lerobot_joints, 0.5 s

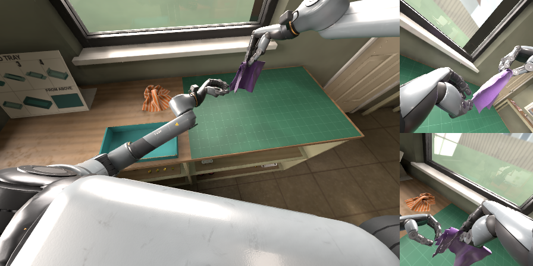R joints 118 62 -130 85 -17 32 155, 639 -87 1114, -15 27 -95, 86 51 1, 0, tips 16 34 124, 24 50 125, 6 51 126, -13 48 121. L joints 14 31 -40 109 8 -18 110, 589 -21 1000, 20 -96 -19, -98 -21 2, 9, tips 17 -35 122, 25 -62 124, 6 -61 124, -14 -63 121. Torso joints 678. Base. Head 10 60. Camera 116 12 1416, 49 9 -87, 17 -98 0
{"right_j1.pos": 117.6, "right_j2.pos": 61.9, "right_j3.pos": -130.1, "right_j4.pos": 85.1, "right_j5.pos": -16.5, "right_j6.pos": 32.3, "right_j7.pos": 155.1, "right_grip.pos": 0, "right_thumb_x.pos": 16.0, "right_thumb_y.pos": 34.3, "right_thumb_z.pos": 124.4, "right_index_x.pos": 23.8, "right_index_y.pos": 50.5, "right_index_z.pos": 124.9, "right_middle_x.pos": 5.6, "right_middle_y.pos": 51.2, "right_middle_z.pos": 126.4, "right_ring_x.pos": -12.6, "right_ring_y.pos": 47.6, "right_ring_z.pos": 121.2, "left_j1.pos": 14.5, "left_j2.pos": 31.1, "left_j3.pos": -40.2, "left_j4.pos": 108.8, "left_j5.pos": 8.2, "left_j6.pos": -18.3, "left_j7.pos": 109.6, "left_grip.pos": 10, "left_thumb_x.pos": 17.4, "left_thumb_y.pos": -35.5, "left_thumb_z.pos": 121.9, "left_index_x.pos": 24.9, "left_index_y.pos": -61.8, "left_index_z.pos": 123.6, "left_middle_x.pos": 5.6, "left_middle_y.pos": -60.9, "left_middle_z.pos": 123.9, "left_ring_x.pos": -14.0, "left_ring_y.pos": -63.1, "left_ring_z.pos": 120.5, "t1.pos": 678.4, "forward.pos": 0.0, "left.pos": 0.0, "turn_left.pos": 0.0, "pan.pos": 10.0, "tilt.pos": 60.1}

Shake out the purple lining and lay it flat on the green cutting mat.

{"right_j1.pos": 117.6, "right_j2.pos": 61.9, "right_j3.pos": -130.1, "right_j4.pos": 85.1, "right_j5.pos": -16.5, "right_j6.pos": 32.3, "right_j7.pos": 155.1, "right_grip.pos": 0, "right_thumb_x.pos": 18.8, "right_thumb_y.pos": 54.2, "right_thumb_z.pos": 117.6, "right_index_x.pos": 22.8, "right_index_y.pos": 41.8, "right_index_z.pos": 120.9, "right_middle_x.pos": 5.6, "right_middle_y.pos": 43.1, "right_middle_z.pos": 122.1, "right_ring_x.pos": -13.1, "right_ring_y.pos": 47.4, "right_ring_z.pos": 121.2, "left_j1.pos": 15.7, "left_j2.pos": 25.5, "left_j3.pos": -41.0, "left_j4.pos": 105.1, "left_j5.pos": 5.8, "left_j6.pos": -19.3, "left_j7.pos": 108.4, "left_grip.pos": 15, "left_thumb_x.pos": 16.6, "left_thumb_y.pos": -31.0, "left_thumb_z.pos": 123.5, "left_index_x.pos": 24.9, "left_index_y.pos": -62.7, "left_index_z.pos": 123.9, "left_middle_x.pos": 5.6, "left_middle_y.pos": -61.9, "left_middle_z.pos": 124.4, "left_ring_x.pos": -14.4, "left_ring_y.pos": -63.5, "left_ring_z.pos": 120.6, "t1.pos": 678.4, "forward.pos": 0.1, "left.pos": 0.0, "turn_left.pos": 0.0, "pan.pos": 9.9, "tilt.pos": 60.0}
